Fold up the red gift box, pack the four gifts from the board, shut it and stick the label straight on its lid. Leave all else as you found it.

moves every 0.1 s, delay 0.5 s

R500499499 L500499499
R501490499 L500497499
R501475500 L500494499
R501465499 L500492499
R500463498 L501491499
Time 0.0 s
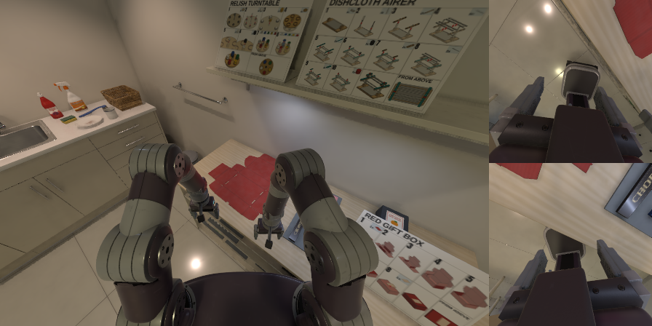C544 R526694326500600500600500501094e530568312 L455681345500600500600500500094e454562311

R500472498 L501493499
R500487499
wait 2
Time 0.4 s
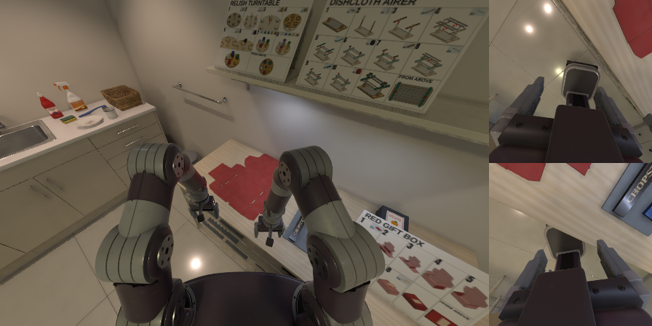C544 R526687326500600500600500501094e531564308 L455679345500600500600500500094e454562310

hold
hold
L500499498
R500499498 L500498497
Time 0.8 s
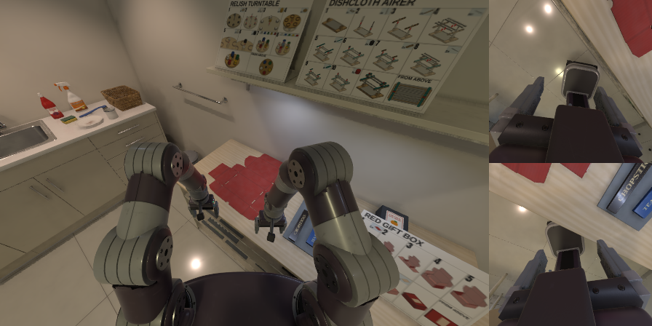C544 R526677326500600500600500501094e533555301 L455677345500600500600500500094e454560310

hold
hold
hold
R500501499 L501502499
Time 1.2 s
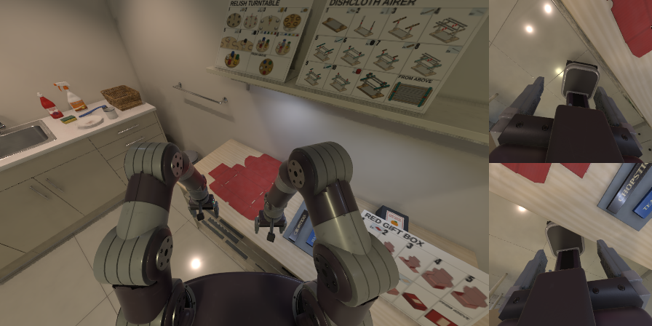C544 R526677326500600499600500501094e533555301 L455677345500600500600500500094e454560309

R500507499e500508500 L501507499e500508500
R500515499e500516500 L500515499e500516499
R501522499e500522501 L500522499e500522501
R500526499e499525504 L500526499e500525504
R500524499e499524503 L500524499e500523502
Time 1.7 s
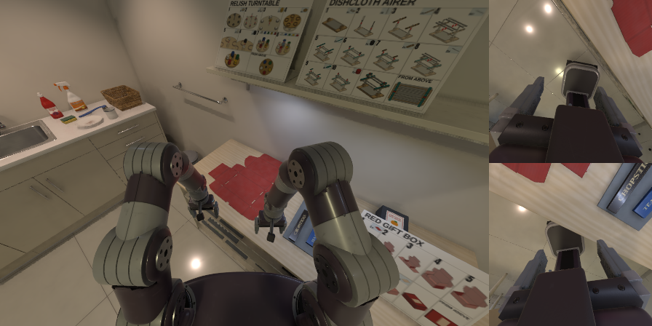C544 R526677326500600499600500501094e533555301 L455677344500600500600500500094e454560309

R500520499e500521500 L500520499e500521500
R501518499e501520499 L500518499e500520499
R501518499e501520499 L500518499e500520499
R500515499e501517496 L500514500e500517497
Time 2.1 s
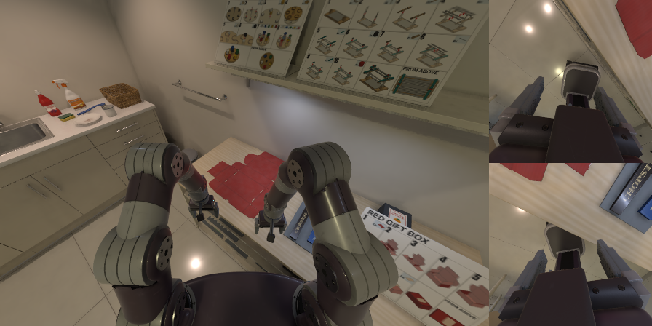C544 R526678326500600499600500501094e533554301 L455678344500600500600500500094e454559310

Re501510496 L500507500e500510497
R500501499
hold
hold
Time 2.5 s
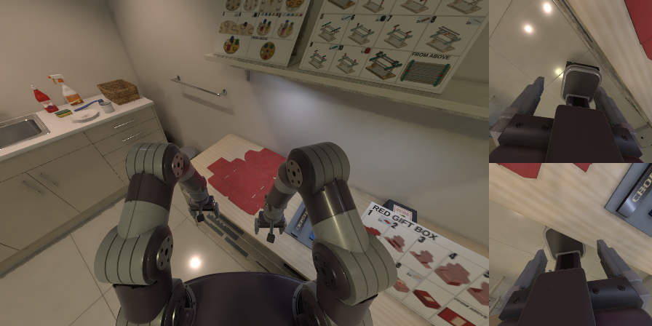C544 R526679326500600499600500501094e533555302 L455679344500600500600500500094e454560310

hold
hold
B501503497
B504510490
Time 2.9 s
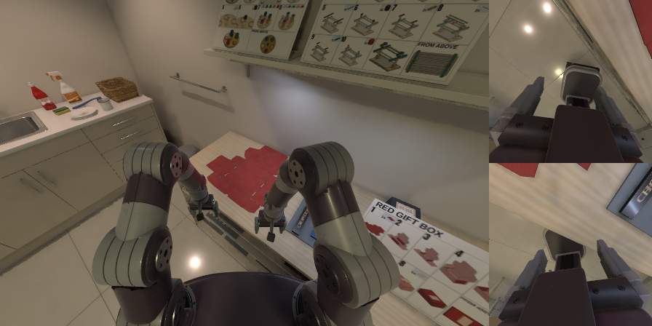C544 R526677326500600499600500501094e533555300 L455677345500600500600500500094e454560309

B508519482
L498500500 B512528475
B515535468
B518542460
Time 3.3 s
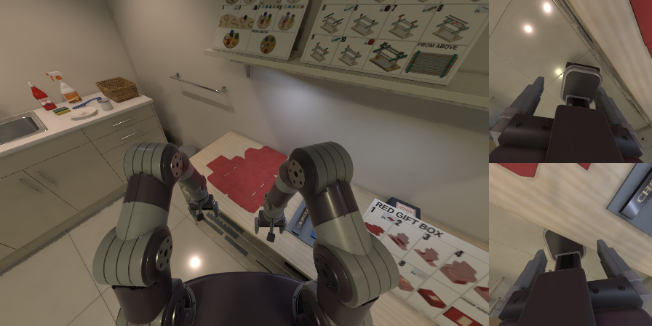C544 R526677326500600499600500501094e533555301 L455677344500600500600500500094e454560309

B521548454
B524553450
B526557446
B528561442
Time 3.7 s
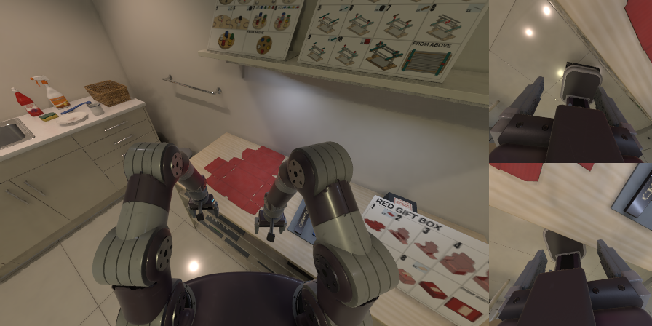C544 R525677326500600499600500501094e534555301 L454677345500600500600500500094e454560308

B528562440
B529563440
B529563440
B528562441
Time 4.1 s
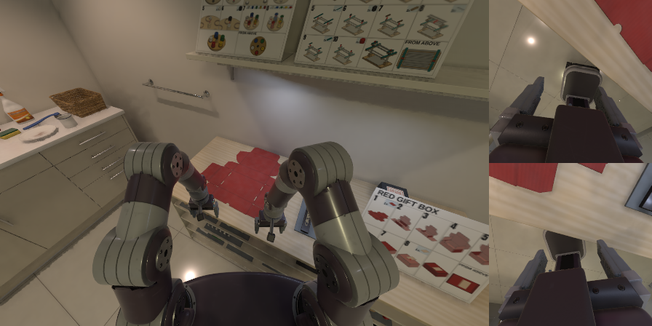C544 R526677326500600500600500501094e533555301 L455677345500600500600500500094e453560310

B526558444
B525554449
B522550453
B519544458
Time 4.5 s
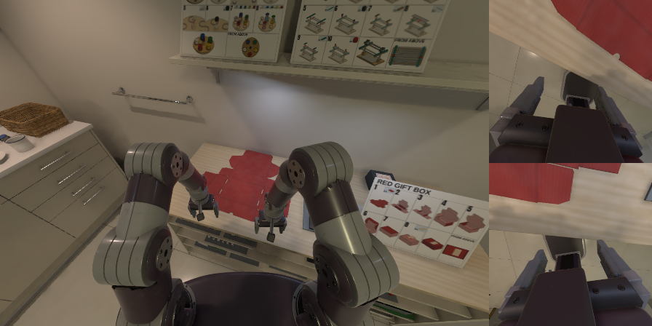C544 R526677326500600500600500501094e536555301 L455677345500600500600500500094e456560307

B516537465
B513530472
B509522479
B506513487
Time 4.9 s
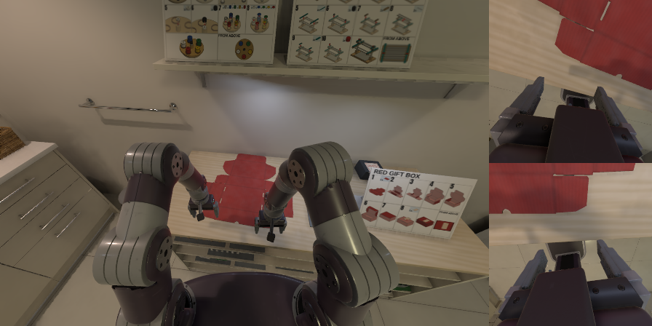C544 R526677326500600499600500501094e536555300 L455677345500600500600500500094e456560307

hold
hold
hold
hold
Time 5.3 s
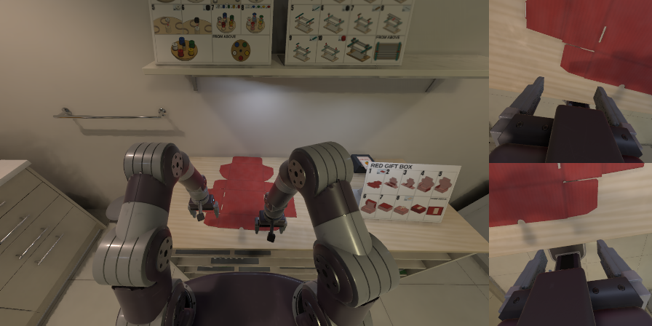C544 R526677326500600499600500501094e535555300 L455677344500600500600500500094e456560308

hold
hold
hold
hold
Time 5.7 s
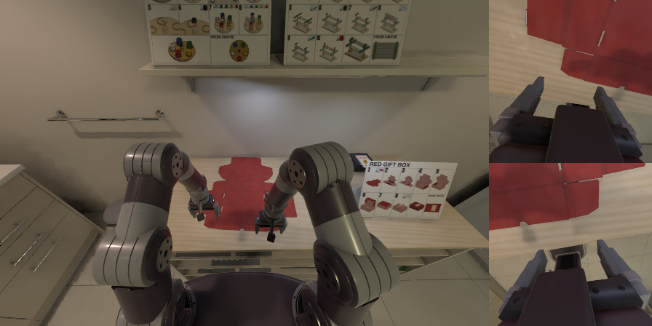C544 R526677326500600499600500501094e533555301 L455677344500600500600500500094e454560309

R515498514501500500460 L490498511501500500460
R528497529501501500460 L479497523502501500460
R534497536501501500460 L476496529502501500460
R534497536502501500460 L476496529502501500460
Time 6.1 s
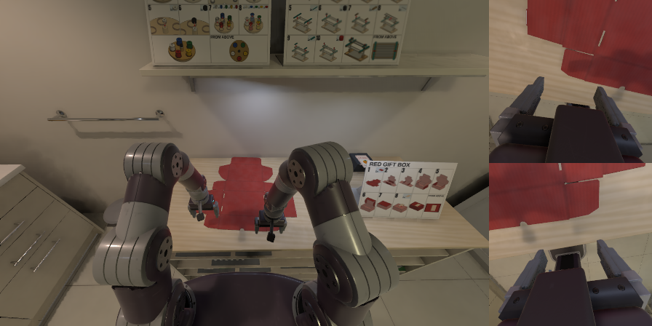C544 R526677326500600499600500501094e534555301 L455677344500600500600500500094e454560309

R535496535502501499460 L476495528502501501460
R535496534502501499482 L476495527502501501500
R535496535502501499500 L476495527502501500500
R534497536502501499500 L476495529502501500500
